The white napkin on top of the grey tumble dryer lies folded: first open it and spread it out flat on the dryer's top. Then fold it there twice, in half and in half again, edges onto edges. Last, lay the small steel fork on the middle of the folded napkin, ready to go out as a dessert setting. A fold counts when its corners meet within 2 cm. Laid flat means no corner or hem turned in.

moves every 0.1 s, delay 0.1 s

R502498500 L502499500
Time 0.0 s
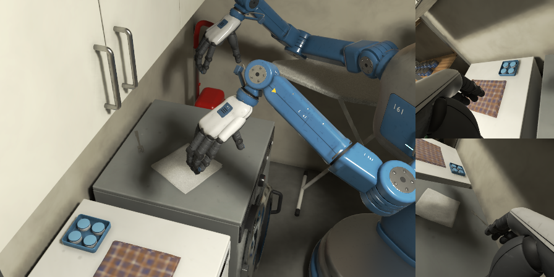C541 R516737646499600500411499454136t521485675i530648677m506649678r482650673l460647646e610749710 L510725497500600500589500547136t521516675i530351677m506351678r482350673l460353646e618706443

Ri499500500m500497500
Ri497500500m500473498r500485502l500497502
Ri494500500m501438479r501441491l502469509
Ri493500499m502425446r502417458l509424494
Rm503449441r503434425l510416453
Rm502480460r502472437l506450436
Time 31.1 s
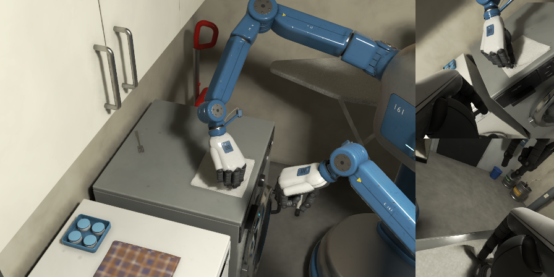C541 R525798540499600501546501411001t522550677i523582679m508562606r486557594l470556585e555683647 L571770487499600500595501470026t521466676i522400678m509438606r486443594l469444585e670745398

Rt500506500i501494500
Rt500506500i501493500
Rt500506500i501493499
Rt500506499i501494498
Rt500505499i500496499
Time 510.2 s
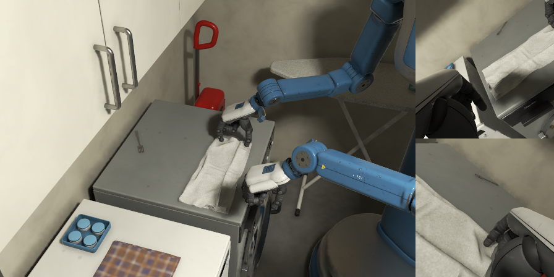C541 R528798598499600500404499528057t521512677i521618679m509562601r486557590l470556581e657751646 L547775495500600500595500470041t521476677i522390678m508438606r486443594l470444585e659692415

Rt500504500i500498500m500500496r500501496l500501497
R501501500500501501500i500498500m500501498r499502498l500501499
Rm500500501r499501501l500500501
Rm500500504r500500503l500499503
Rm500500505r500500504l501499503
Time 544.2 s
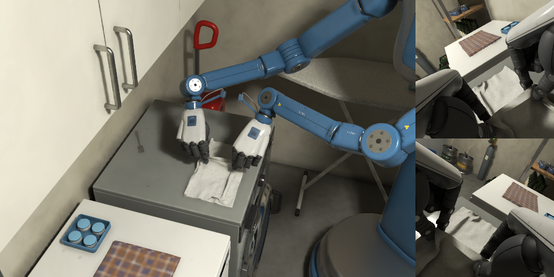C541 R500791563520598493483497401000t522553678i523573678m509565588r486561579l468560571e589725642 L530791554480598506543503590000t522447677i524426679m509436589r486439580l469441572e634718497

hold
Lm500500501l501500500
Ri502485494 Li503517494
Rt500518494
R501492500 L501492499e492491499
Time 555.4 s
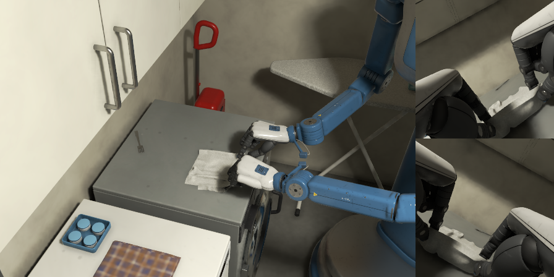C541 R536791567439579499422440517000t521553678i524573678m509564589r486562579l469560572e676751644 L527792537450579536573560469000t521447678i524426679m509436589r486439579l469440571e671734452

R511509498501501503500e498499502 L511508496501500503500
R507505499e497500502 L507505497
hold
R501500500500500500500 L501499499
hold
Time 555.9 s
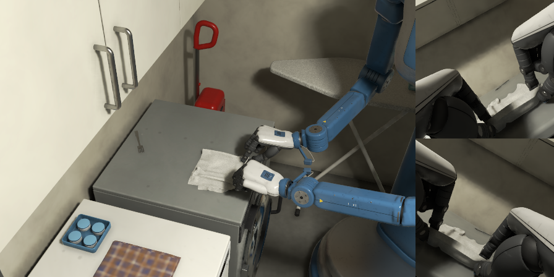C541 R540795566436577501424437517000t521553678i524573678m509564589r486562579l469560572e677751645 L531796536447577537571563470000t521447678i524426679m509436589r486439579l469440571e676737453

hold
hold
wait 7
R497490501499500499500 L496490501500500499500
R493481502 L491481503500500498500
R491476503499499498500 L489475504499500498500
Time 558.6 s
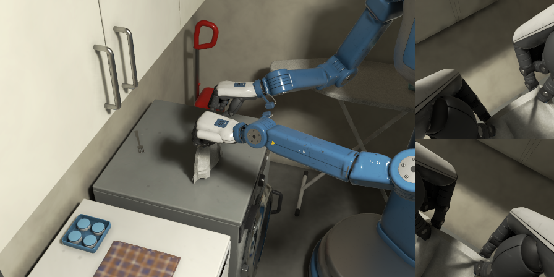C541 R506753576451587494414453518000t522553678i526573679m509565588r486562579l469560572e641747652 L496753547463587533581547465000t521447678i523426679m509436589r486439579l469440571e635704452

R471489510500500499500t502533487i503470486 L471488508
R471491510 L470490508
R472493510500500500500 L472493508
R473496509 L473494506e475474535
R477499508 L475498505e483487540
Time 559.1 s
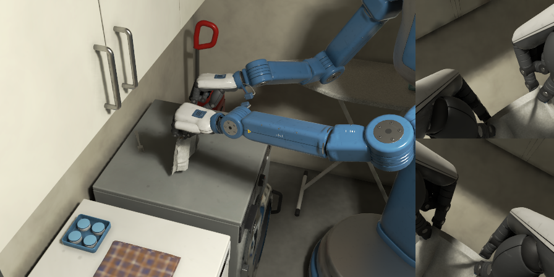C541 R489749582453588494413455518000t521553678i524573678m509565588r486562579l469560572e627744652 L480750552465588533581546464000t521447678i523426679m509436589r486439579l469440571e620687464

R479503507 L478501504
R481505507500500502500 L481505503499498502500
R484506507e491497499 L484505503
R491504505e494498500 L492505501500498502500
Re497499500 L500503499
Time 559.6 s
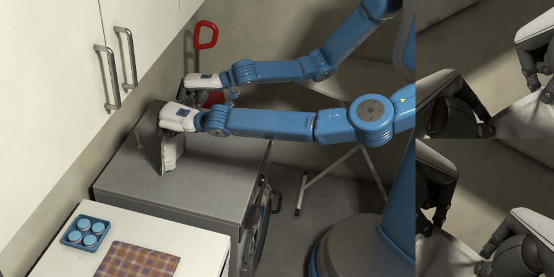C541 R478752585452588494413454518000t521553678i524573678m509565588r486562579l469560572e621741652 L468751556465587533581546464000t521447678i523426679m509436589r486439579l469440571e614686485

hold
R503499500501501501500
hold
hold
hold
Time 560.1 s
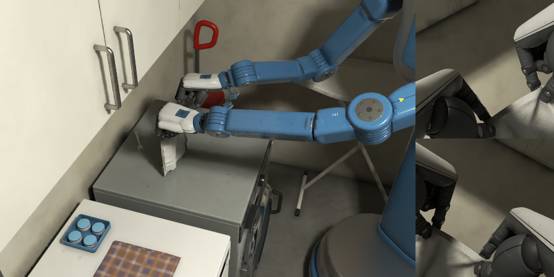C541 R477752585452587495414453518000t521553678i524573678m509565588r486562579l469560572e620741652 L467752556463587533581547465000t521447678i523426679m509436589r486439579l469440571e614687488

hold
hold
hold
hold
hold
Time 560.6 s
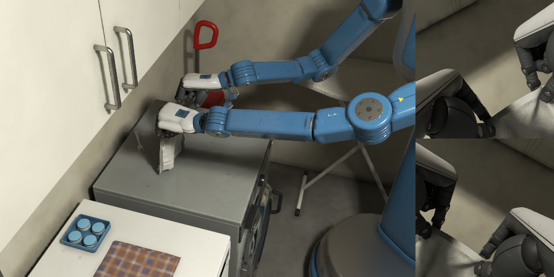C541 R477752585451587495414453518000t521553678i524573678m509565588r486562579l469560572e620741652 L467752556463587533581547465000t521447678i523426679m509436589r486439579l469440571e614687489

R507505499500500501500 L510501495
R512509498 L516505494499500501500e503501482
R515511496 L520507492e503500477
R516509496 L520505492e504500479
R518509496 L521506493e506504481
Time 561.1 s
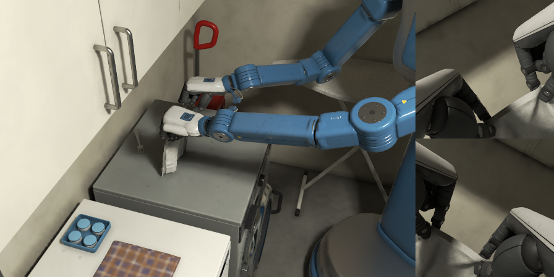C541 R480755584451587494414452518000t521553678i524573678m509565588r486562579l469560572e624743651 L471755555462587532580548465000t521447678i523426679m509436589r486439579l469440571e615686481

R519509496 L522506493e509510481
R520508496 L524506493e512515479
R521508496501500500500 L526506493
R522506495501500501500 L527505493501501500500
R522505495501500501500 L527505493e516516481
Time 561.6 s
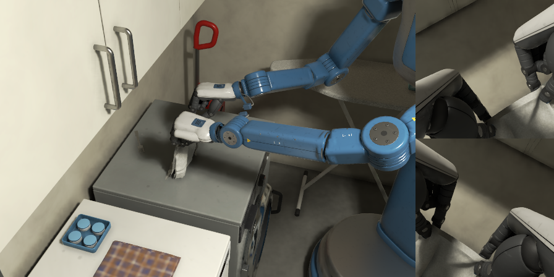C541 R489759581450587494414452518000t521553678i524573678m509565588r486562579l469560572e632745651 L479759552462587531581548465000t521447678i523426679m509436589r486439579l469440571e621693470

R522506495501500501500 L526505493501500501500e516516484
R521506495 L524506494e516517487
R521507495 L522506494e515515489
R520507495501500501500 L521507494e514513489
R519506495 L520506494500501501500e513511490
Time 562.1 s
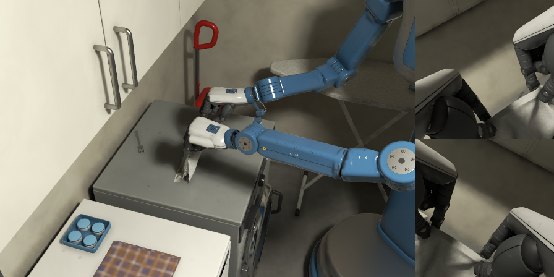C541 R499762578449586495415451518000t521553678i524573678m509565588r486562579l469560572e641748650 L491761548461586532580549466000t521447678i523426679m509436589r486439579l469440571e632705461

R519506495 L519506494e513510491
R517505495500501501500 L518505495501500501500e511508492
R515505496 L516505495e509506493
R510502498 L511503496e504502496
Le499498499
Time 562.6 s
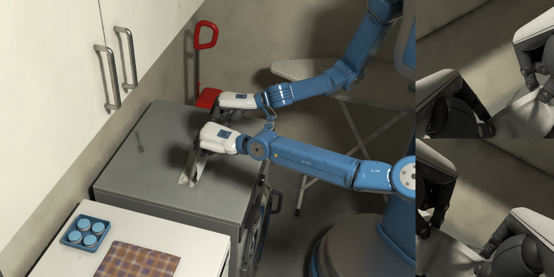C541 R508765576448585495416449518000t521553678i524573678m509565588r486562579l469560572e649749649 L500765546460585533579551466000t521447678i523426679m509436589r486439579l469440571e640713457

hold
hold
hold
hold
R507503497501500500500 L507505498
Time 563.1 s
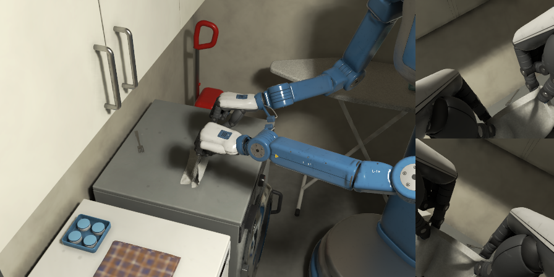C541 R508766576448585495416449518000t521553678i524573678m509565588r486562579l469560572e649749649 L500765546460585533579550466000t521447678i523426679m509436589r486439579l469440571e640713456

R513508495502500501500 L511511497501501501500
R515512494e510502498 L514515496
R515513494501500502500t503526491i504476490 L515514495501500502500t503471489i505529488
R516515496501500502500t502521493i503480492 L517516496501500503500t503473490i505527489
R517516496500500502500t502519494i503482493 L517516496501500503500t502477492i504524491m500500499
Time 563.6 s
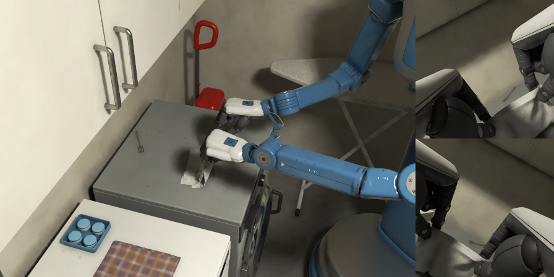C541 R514772573446584497417447517000t520553678i524573678m509565588r486562579l469560572e654750648 L505772544458584534578552466000t521447678i524427678m509436589r486439579l469440571e645717455

R517516495500500503500t502517495i503484494 L518516495501499502500t502479493i503520492
R517518495501500503500 L518517495501499502500t501483494i502516494
R517518495501500503500t502519494i503482493 L518518495501500503500
R517518495501500503500t502517495i503483494e515502494 L517518495501500503500t501483495
R517517495501501503500i503483494e513502494 L517518495501500503500t502482494i503519493m500500501
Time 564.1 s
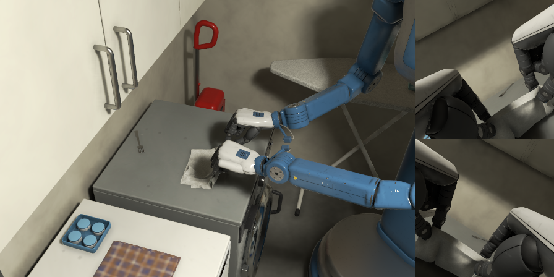C541 R522780571443582498419444517000t520554678i524574679m509565588r486562579l469560572e665751646 L513780542454582535576556467000t521447677i524426679m509436588r486439579l469440571e656726455

R517517495501501503500 L518517495502500503500t501483495i502517494
R517517495501500503500 L517516495502500503500
R516516495501500503500t502519494i503482493m500499501 L517516495501500502500t502482494i503518493
R516515495t502517494i502484494e504499501 L516515495501500502500t502482495i503516494
R516513495500500502500e499499505 L516513495501500502500
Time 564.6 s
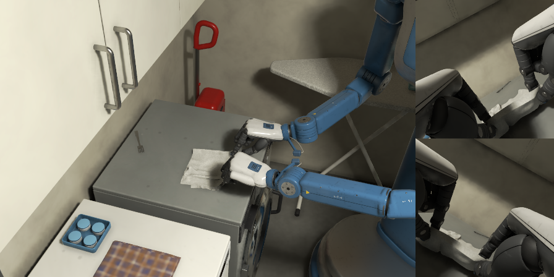C541 R530790569438579500422439516000t521553678i525573679m509564589r486562579l469560572e674752643 L521790539450579537573561469000t521447678i523427678m509436589r486439579l469440571e665732454

R515511496501500502500t502518494i502482493e496498507 L515512496501500502500
R514510496501500501500t502522493i503479492e498499504 L514509496
R508504498500500501500t502519494i503482493m500500499 L509504497
Rt502517495i503484494 L504501499
hold
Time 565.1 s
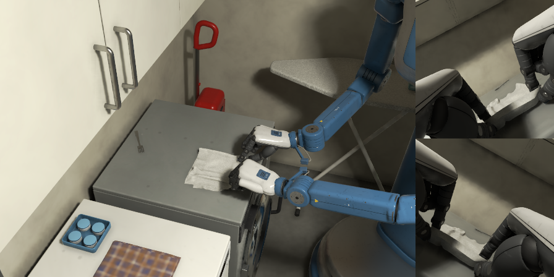C541 R537796566436577500424437516000t520553678i524573678m509564589r486562579l469560572e674751646 L528796537448577537571563470000t521446678i524425679m509436589r486439579l469440571e672736454

hold
hold
hold
R504498499 L504498499500499501500
R507498497500501500500 L507498499
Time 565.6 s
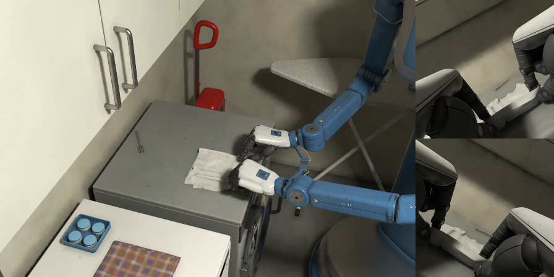C541 R537796567436577500424437516000t521554678i524573679m509564588r486562579l469560572e674751646 L527796537448577537571563470000t521446678i524425679m509436589r486439579l469440571e672735454

R509497497 L509498498t502483494i503520493
R509497496m500500501 L509498497t501484495i502518494
R509498497 L509498498
R509499497 L508498498
R508499497 L508498498
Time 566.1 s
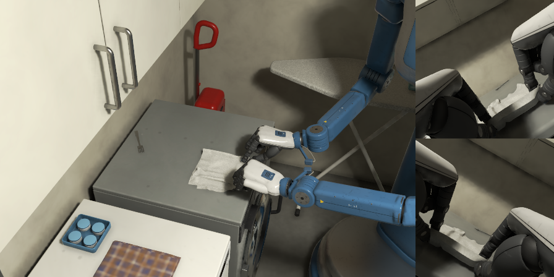C541 R540795565436577501424437517000t521554678i524574679m509564589r486562579l469560572e677751645 L531795536447577537571563470000t521448678i523427678m509436589r486439579l469440571e677738453

R507498498 L508499498
Li503516494
R502499499
hold
hold
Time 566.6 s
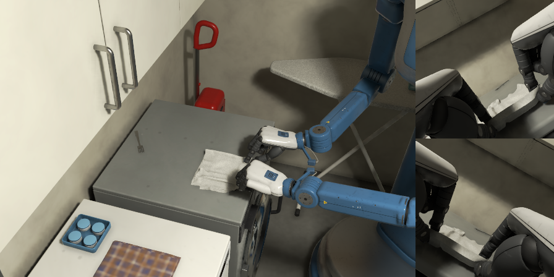C541 R543795564436577501424437517000t521554678i524574679m509564589r486562579l469560572e679751645 L533795535447577537571563470000t521449678i524428678m509436589r486439579l469440571e679738452

hold
R498492501 L498492501499500499500
R495486502499500499500 L495486502499500498500
R492483503499499498500 L492482503499500498500t502480494i503516494
R492483503499499497500e489500504 L492482502499500497500t501481494i502515494
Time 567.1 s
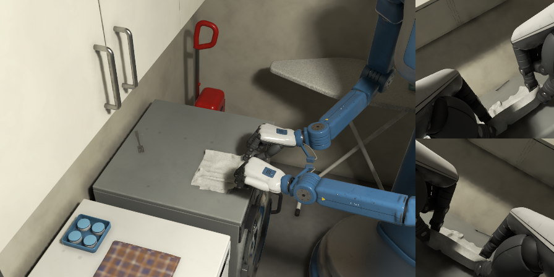C541 R541792565437578500423438517000t521554678i524574679m509564589r486562579l469560572e678751645 L532792536449578536573562469000t521449678i524428678m509436589r486439579l469440571e678738452

R492482503499500497500e489500504 L492481502499501497500t501481494
R492481502499500497500 L492481503499501498500t501480494i502516494
R491481502 L491481503499500498500t502481494i503515495
R491480503499500498500 L491480503499500497500
R491479504499500497500 L491479503499500497500
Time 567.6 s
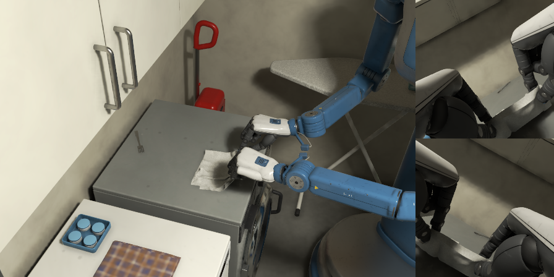C541 R536784566441581498421442517000t521554678i524574679m509564589r486562579l469560572e674750647 L527784537453581535575558468000t521449678i525428678m509436589r486439579l469440571e672734451

R490479504499499496500 L490479503499500497500t501480494i502517494
R489479503499499497500e480500504 L489479504499501497500t501481494i501515494
R488479503499500497500e479500503 L488479504499501497500t501480494i502517494
R488479504499500497500e479500501 L487478504499500497500
R488478504499500497500t502519494i503482493e478500501 L488478504499500497500t502483495i503517494
